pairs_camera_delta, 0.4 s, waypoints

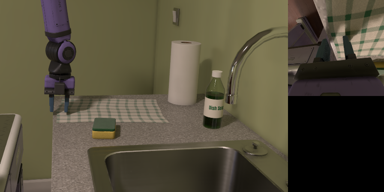R -283 37 1258, -9 96 27, 98 3 21, 35. Camera 1334, 5 -96 -28

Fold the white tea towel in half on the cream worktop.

position x=-3 y=+13 z=+4
